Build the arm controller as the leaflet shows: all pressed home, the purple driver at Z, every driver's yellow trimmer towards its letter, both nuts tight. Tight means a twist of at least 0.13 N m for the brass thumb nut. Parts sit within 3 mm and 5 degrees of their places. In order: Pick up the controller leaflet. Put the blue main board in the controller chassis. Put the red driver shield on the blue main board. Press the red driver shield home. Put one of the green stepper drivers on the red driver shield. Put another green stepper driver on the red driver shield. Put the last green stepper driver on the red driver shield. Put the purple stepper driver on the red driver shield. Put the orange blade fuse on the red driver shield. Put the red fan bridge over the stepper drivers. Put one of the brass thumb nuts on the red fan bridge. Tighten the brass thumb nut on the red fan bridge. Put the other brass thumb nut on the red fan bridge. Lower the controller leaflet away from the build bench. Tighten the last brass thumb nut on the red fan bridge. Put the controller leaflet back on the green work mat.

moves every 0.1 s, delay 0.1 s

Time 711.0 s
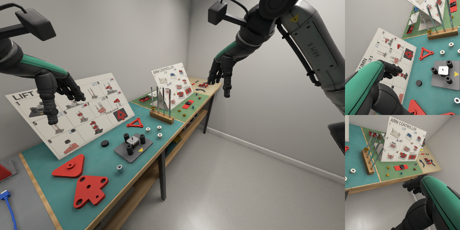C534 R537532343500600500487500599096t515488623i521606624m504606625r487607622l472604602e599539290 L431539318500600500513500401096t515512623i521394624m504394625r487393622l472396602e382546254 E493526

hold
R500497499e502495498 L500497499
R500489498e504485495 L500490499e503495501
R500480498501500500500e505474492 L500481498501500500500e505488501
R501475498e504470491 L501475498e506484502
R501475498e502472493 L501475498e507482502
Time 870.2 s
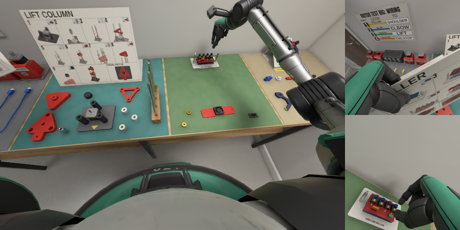C561 R552582399497599512497488599004t515533625i516560625m506544574r490540566l479539560e592557295 L336498294527596510567489427000t515465624i520452625m504452624r487453623l472451609e373517234 E494556

B482456501
B481453501
B480451500
B480452500
B482454500
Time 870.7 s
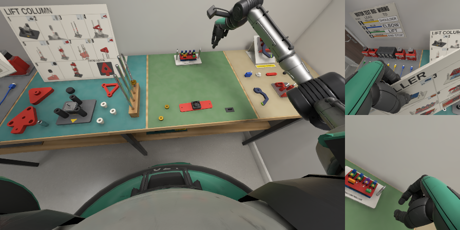C561 R552582399497599512497488599004t515533625i516560625m506544574r490540566l479539560e591557295 L336498294526596510567489427000t515465624i520452625m504452624r487453623l472451609e372517234 E494556

B483457500
B484462500
B487469501
B491476500
B494484500
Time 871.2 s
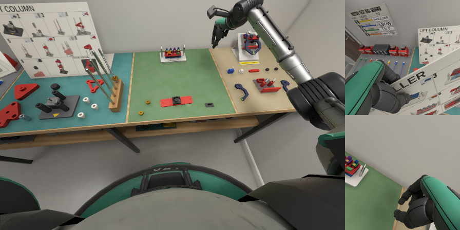C560 R552581399497599512497488599004t515533625i516560625m506544574r490540566l479539560e591557296 L336497294526596510567489427000t515465624i520452625m504452624r487453623l472451609e372517234 E494556

B497493500
Lm500504497
hold
hold
Lm501503499
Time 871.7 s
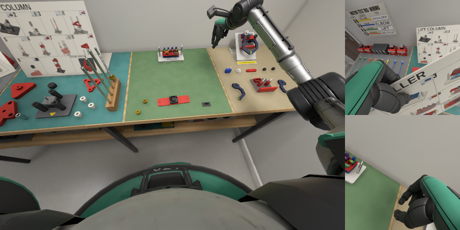C561 R552581399497599512497488599004t515533625i516560625m506544574r490540566l479539560e592557295 L336498294527596510567489427000t515465624i520452625m503452623r487453623l472451609e373517234 E494556

hold
hold
hold
hold
Ri500501501
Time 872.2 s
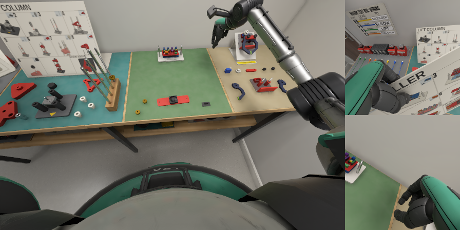C561 R552581399497599512497488599004t515533625i516560625m506544574r490540566l479539560e592557295 L336498294527596510567489427000t515465624i520452625m504452624r487453623l472451609e373517234 E494556

Rt499492501i500511502m499500507
Rt499477502i502525503m498510530
Rt500463500i505535500m499537546
Rt501464497i505533497m500558539
Ri506520496m502545518
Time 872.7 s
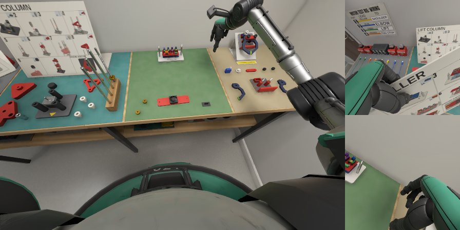C561 R552582399497599512497488599075t515498626i520597627m504579623r490540566l479539560e591557295 L336498294527596510567489427000t515465624i520452625m504452624r487453623l472451609e373517234 E494556

Rm502526502
Rm501511499
Lm500504497
R497499495t500503501i500496501m500493500
R487498483499499500500t500509501i500490501m500487500
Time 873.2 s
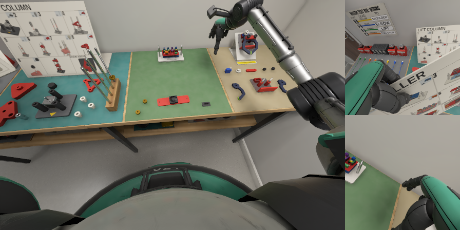C561 R551581398497599512497488599096t515489623i524605625m506604625r490540566l479539560e592557295 L336498294527596510567489427000t515465624i520452625m504452623r487453623l472451609e373517234 E494556

R476496470498498500500t500511501i500487501m500488500 Lm501503499
R467495458498497499500t500512500i500488500m500488500
R461495451497497499500t500511500i500490500m500495500
R459497450497497499500t500505500i500496500m500495500
R460500450496497499500i500501500m500499500 Lm500504497
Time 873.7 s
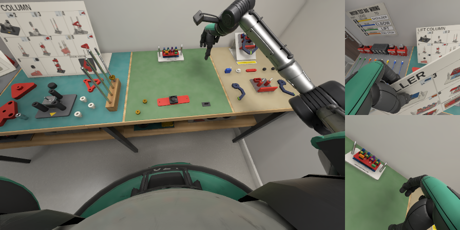C561 R533579377498600509492491599067t515506625i524587626m506588625r490540566l479539560e594561291 L336498294527596510567489427000t515465624i520452625m504452624r487453623l472451609e373517234 E494556

R460503449496497499500t500505500i500498500m500496500l500500499
R459505449497497500500t499500500i500499500m500499500e492507501
R459507448497498500500t500503500m500498500
R460509448497498499500t500511500i500495500m500494500r500500498l500501499 Lm501503499r501502499
R461512450497497499500t500501500i500500499m500499500r500500501l500500501
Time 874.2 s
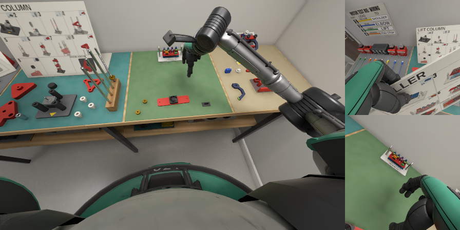C561 R512582349499600504488496599059t515511625i524585626m506583625r490540565l479539559e589566291 L336498294526596510567489427000t515465624i520452625m504452623r487453623l472451609e373517234 E494556

R466521457497497499500i500499500m500502500r500500501
R478539471497498499500i500501500m500503500 Lm500505497
R489548484498498500500
R497538494e505509490
R500522499499499500500e504503495 Lm500503498
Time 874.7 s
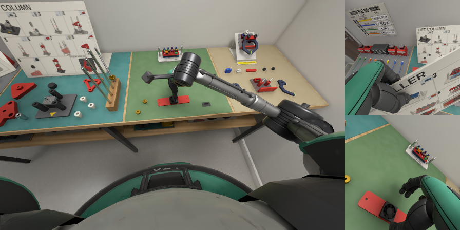C561 R501601335500600501484499599061t515509625i524585625m506585625r490540566l478539560e585574287 L336498294527596510567489427000t515465624i520452625m504452623r488453623l472451609e373517234 E494556

R500509501
hold
hold
hold
Lm501502499
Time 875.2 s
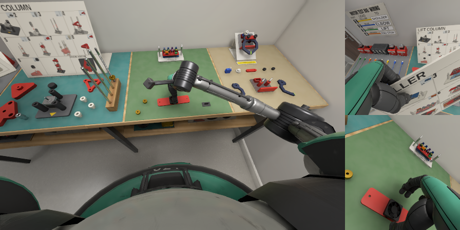C561 R501603335500600500484500599061t515509625i524585625m506585625r490540566l478539560e586575287 L336498294527596510567489427000t515465624i520452625m503452623r488453623l472451609e373517234 E494556

hold
R501499500
Lm500504498r500502499
R501499500
hold
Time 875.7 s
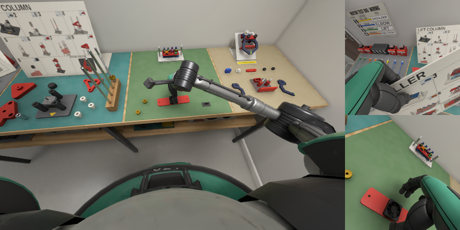C561 R501603335500600500484500599061t515509625i524585625m506585625r490540566l478539560e586574287 L336498294527596510567489427000t515465624i520452625m503452624r487453623l472451609e373517234 E494556

Lm501503499
hold
R501503500
R501507500
R501510500500501500500
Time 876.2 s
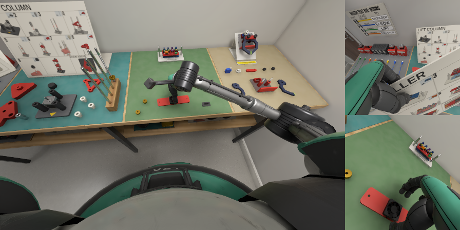C561 R501605335500600500484500599061t515509625i524585625m506585625r490540566l478539560e586575286 L336498294527596510567489427000t515465624i520452625m504452624r487453623l472451609e373517234 E494556

R501511500 Lm500504497
R501511500
R501511500
R501509500 Lm501503499
R500506500
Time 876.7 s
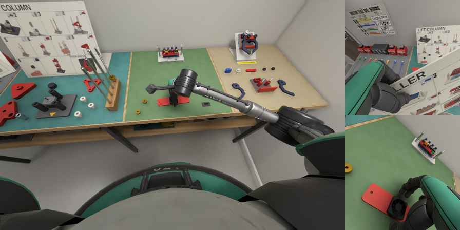C561 R502610335500600500484500599061t515509625i524585625m506585625r490540566l478539560e586576285 L336498294527596510567489427000t515465624i520452625m504452624r487453623l472451609e373517234 E494556

hold
hold
Lm500504497
hold
Rt500501500i500498500m500498500
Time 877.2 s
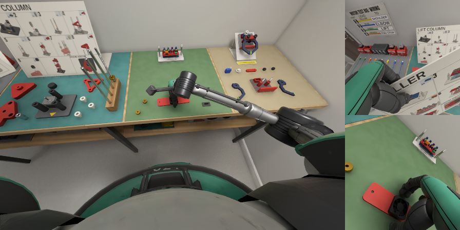C561 R502611335500600500484500599061t515509625i524585625m506585625r490540566l478539560e586577284 L336498294527596510567489427000t515465624i520452625m504452623r487453623l472451609e373517234 E494556

Rt500505500i500495500m500495500 Lm501503499
Ri500495500
Rt500504500i500495500m500495500
Rt500504500i500495500m500495500 Lm500505497
Rt500504500i500495500m500495500
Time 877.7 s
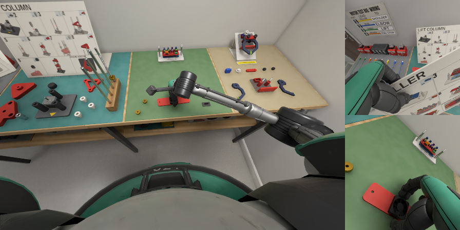C561 R502611335500600500484500599049t515514625i523578625m506578625r490540566l478539560e586577284 L336498294527596510567489427000t515465624i520452625m504452624r487453623l472451609e373517234 E494556

Rt500504500i500495500m500495500
Rt500504500i500495500m500495500 Lm501503498
Rt500504500i500495500m500495500
Rt500505500i500495500m500495500
Rt500502500i500499500m500499500
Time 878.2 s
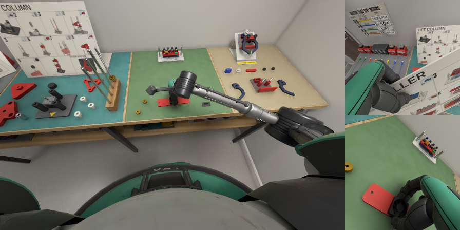C561 R502611335500600500484500599037t515519625i524571626m506571626r490540566l478539560e586577284 L336498294527596510567489427000t515465624i520452625m504452624r487453623l472451609e373517234 E494556

Rt500509498i500497499m500497499r500500498l501501498 Lm500505497
Rt501515497i499494499m500494498r500500497l501500497
Rt501518496i499492498m500492497r500500497l501500497
Rr500500497l501500497 Lt502479492m500503498
R501498500t501518496i499490498m499490497r500500497
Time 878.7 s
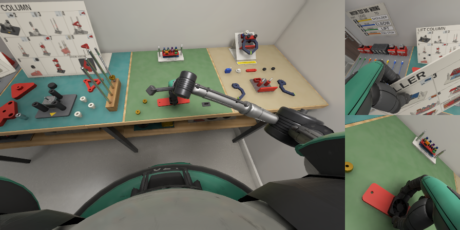C561 R502611335500600500484500599035t515521624i523571625m506571625r490540563l479539556e586577284 L336498294527596510567489427000t515465624i520452625m504452623r487453623l472451609e373517234 E494556

R501495500r500500497l500500498
R500484500r500500497l500500498
R500472500
R500464500m500491497r500501497l500501498 Lm501503499
R500459500e496487514
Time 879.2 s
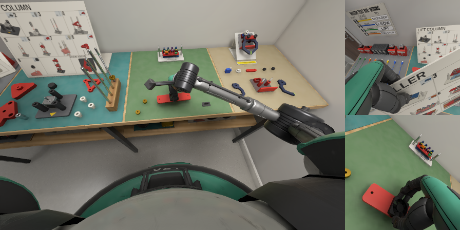C561 R502600336500600500485500599035t515520624i523570625m506570625r490540559l479540553e585574287 L336498294527596510567489427000t515465624i520452625m504452623r487453623l472451609e373517234 E494556

R500458499e495486515
R500459499r500501499l500501499e493487514
R500468499e493490512
R500477499
R500488500r499501499l500501499
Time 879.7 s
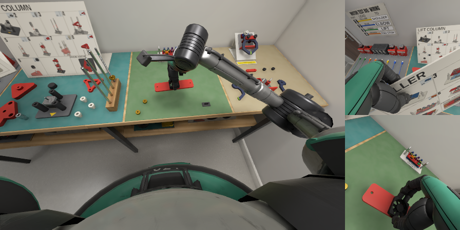C561 R502582335500600500484500599035t515520624i523570625m506570625r490541557l478541552e582568294 L336498294527596510567489427000t515465624i520452625m504452624r487453623l472451609e373517234 E494556

hold
hold
hold
B501499503
B507496513
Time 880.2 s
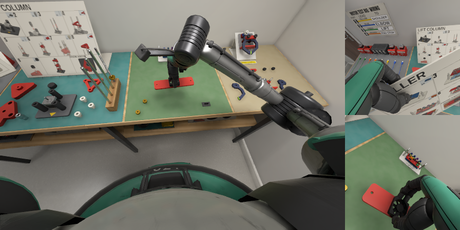C561 R501581335500600500484500599035t515520624i523570625m506570625r490542556l478542551e582568295 L336498294527596510567489427000t515465624i520452625m504452624r487453623l472451609e373517234 E494556

B516491529
R501500502 B524487545
B530484557
B534482564
B535481566
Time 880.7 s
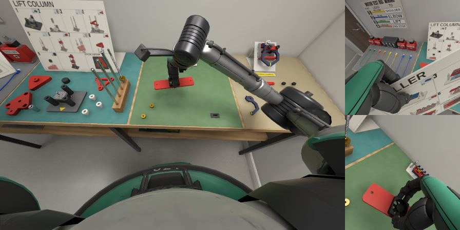C561 R501581335500600500484500599035t515520624i523570625m506570625r490542556l478542551e581568294 L336498294526596510567489427000t515465624i520452625m504452624r487452623l472451609e372517234 E494556

Lm500504497 B533483562
B528485553
B521489540
R500499498 Lm501503499r500501499 B512493524
hold
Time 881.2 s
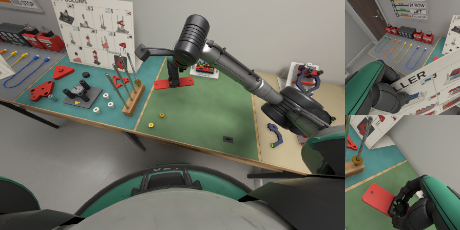C561 R501581335500600499484501599035t515520624i523570625m506570625r490542556l478542551e581568293 L336498294526596510567489427000t515465624i520452625m504452623r487453622l472451609e372517233 E494556

hold
hold
Lm500505497
hold
hold
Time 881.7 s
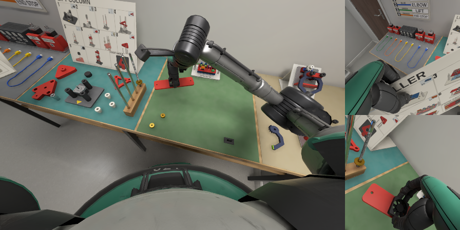C561 R501581335500600500484500599035t515520624i523570625m506570625r490542556l478542551e582568294 L336498294527596510567489427000t515465624i520452625m504452624r487452622l472451609e373517234 E494556

Lm501503498r501502499
hold
hold
hold
R512498513500503500500 Lm500505498
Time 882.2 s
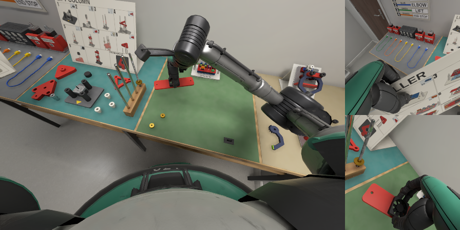C561 R501581335500600500484500599035t515520624i523570625m506570625r490542556l478542551e582568294 L336498294527596510567489427000t515465624i520452625m504452623r487452622l472451609e373517234 E494556

R525497526500506500500
R536496537500508500500
R542497544500509500500
R544500549500510500500
R544504550501511500500
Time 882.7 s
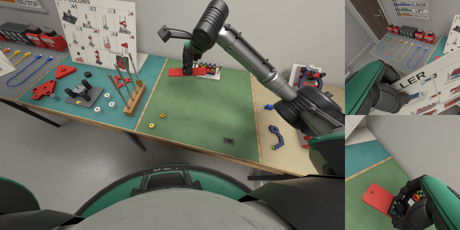C561 R520580356500600499499501600035t515520624i523570625m506570625r490542556l478542551e589564293 L336498294527596510567489427000t515465624i520452625m504452624r487452622l472451609e372517234 E494556

R544509548501511500500
R543513545501510500500e507494499
R543516545501510500500e504494501
R541516544501510500500
R530513532501507500500
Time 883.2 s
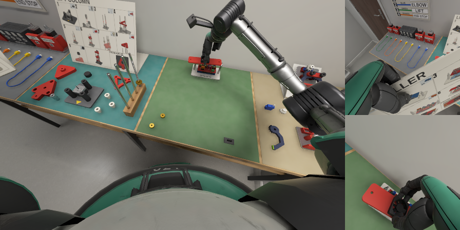C561 R544587381500600499519501598035t515520624i523570625m506570625r490542556l478542551e591561293 L336498294526596510567489427000t515465624i520452625m504452624r487452622l472451609e372517234 E494556

R518508519501504500500
R508503508
hold
hold
hold
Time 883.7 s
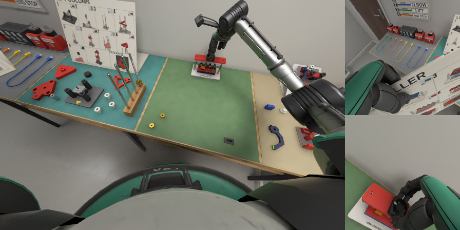C561 R548589386500600499522501598035t515520624i523570625m506570625r490542556l478542551e591561294 L336498294527596510567489427000t515465624i520452625m504452624r487452622l472451609e373517234 E494556

hold
hold
R500500500500501500500 Lr500501500
hold
R499499500
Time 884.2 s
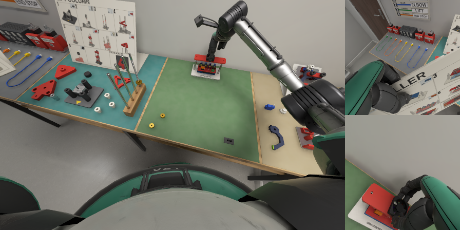C561 R548589386500600500523501597035t515520624i523570625m506570625r490542556l478542551e591561294 L336498294527596510567489427000t515465624i520452625m504452624r487452622l472451609e373517234 E494556

hold
hold
hold
R502504500502500499500
R503507501503500499500
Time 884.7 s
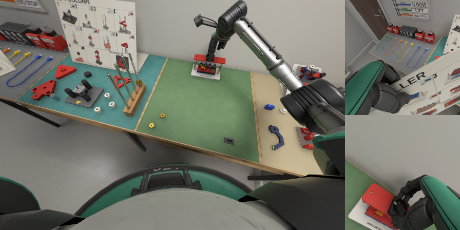C561 R548590386501600501523499597035t515520624i523570625m506570625r490542556l478542551e591561293 L336498294527596510567489427000t515465624i520452625m504452624r487452623l472451609e373517234 E494556

hold
hold
R500500500
hold
hold
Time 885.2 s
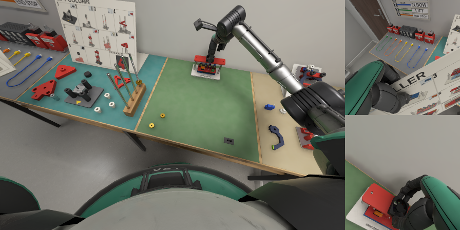C561 R549591387501600502523498597035t515520624i523570625m506570625r490542556l478542551e591562293 L336498294527596510567489427000t515465624i520452625m504452624r487452623l472451609e373517234 E494556

R501502500
R500503500
R500504500
R500503500
R500503500
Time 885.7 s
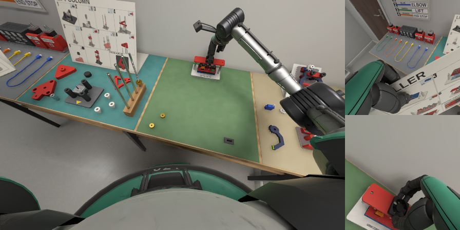C561 R549593387501600502523498597035t515520624i523570625m506570625r490542556l478542551e591562293 L336498294527596510567489427000t515465624i520452625m504452624r487452623l472451609e373517234 E494556

R500503500
R501504500
R501504500
R501504500
R500503500
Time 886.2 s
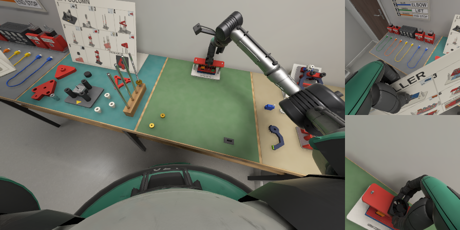C561 R549595387501600502523498597035t515520624i523570625m506570625r490542556l478542551e591563292 L336498294527596510567489427000t515465624i520452625m504452624r487452623l472451609e373517234 E494556

R500502500
hold
hold
Rt501509499i500495499m500496499
Rt500499500i500499500m500499500
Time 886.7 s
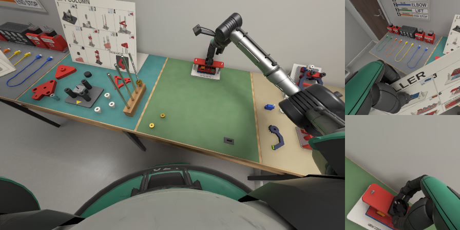C561 R549596387501600502523498597035t515520624i524570625m506570625r490542556l478542551e591563292 L336498294527596510567489427000t515465624i520452625m504452624r487452623l472451609e373517234 E494556

Ri500501500m500501500
Rt500499500i500502500m500502500
Rt500499500i500503500m500503500
Rt500498500i500503500m500503500
Rt500493500i500509500m500509500r500500503l500499503
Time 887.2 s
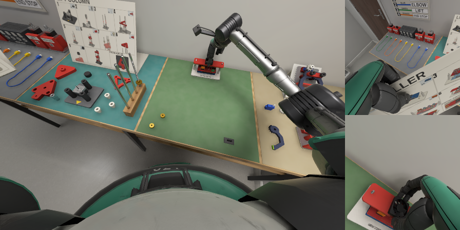C561 R549596387501600502523498597042t515517625i524574626m506574625r490542556l478542551e591563292 L336498294527596510567489427000t515465624i520452625m504452624r487452623l472451609e373517234 E494556

Rt500492500i500510500m500510500r500499504
Rr501497505l501498505
Rr500499505l500499503
Rr500500504l500500503
Rr500501503l500500502
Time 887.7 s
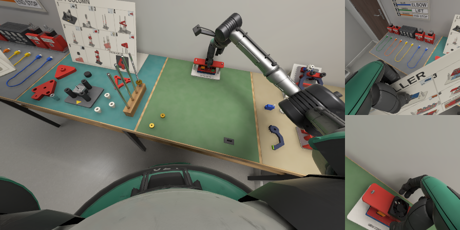C561 R549596387501600502523498597059t515509625i524583626m506584625r490540563l478540556e591563292 L336498294527596510567489427000t515465624i520452625m504452624r487452623l472451609e373517234 E494556

Rr500500502
Rr500500502l501500501
R501497499l501500501
R501493499
R501486500l500499501
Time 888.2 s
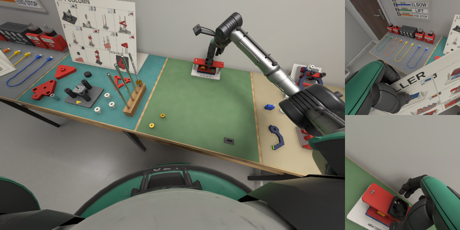C561 R549594387501600502523498597059t515509625i524583626m506584625r490540566l479540559e591563292 L336498294527596510567489427000t515465624i520452625m504452624r487452623l472451609e373517234 E494556

R500478501
R500476501
R500480500
R500487500
hold
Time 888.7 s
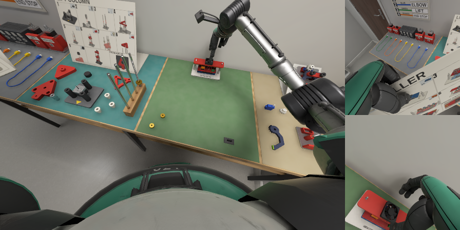C561 R549584387501600502523498597059t515509625i524583626m506584625r490540566l478539559e590560294 L336498294527596510567489427000t515465624i520452625m504452624r487452623l472451609e373517234 E494556

hold
hold
R491498489500492501500t500505500i500495500m500494500
R481496477500483501500t500511500i500489500m500489500
R473494466500476500500t500503500i500499500m500499500e518500487
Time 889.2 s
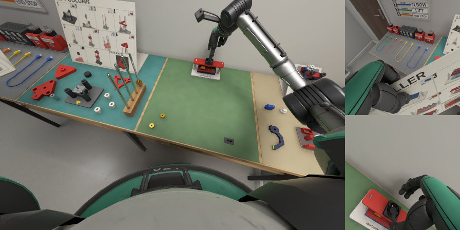C561 R544584382500600502511498599049t515514625i524578626m506578625r490540566l478539559e593561292 L336498294527596510567489427000t515465624i520452625m504452624r487452623l472451609e373517234 E494556

R467493458500471500500t501509499i500496499m500497499r500500498l501500499
R465494455500469500500t500502500i500496500m500496500r500499500l501500500
R465495455500469501500t500504500i500495500m500495500r500500501 Lm501505496r500501500
R465496455500468501500t500504500m500498500r500500501
R466497455500468501500t501512498i499495499m500495499r500501498l500501498
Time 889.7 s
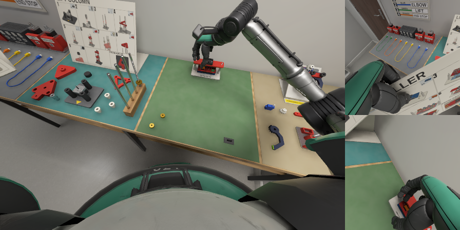C561 R526581359499600503456497590037t515521624i524573625m506573625r490540566l479539559e600561286 L336498294527596510567489427000t515465624i520452625m504452623r487452623l472451609e373517234 E494556

R465498455500470501500t500501500i500499500m500499500r500501500l500500501
R464500454500471501500t500497500i500501500m500501500r500500501l500500501
R463503453500472501500
R463505452499473501500
R462507451499473501500
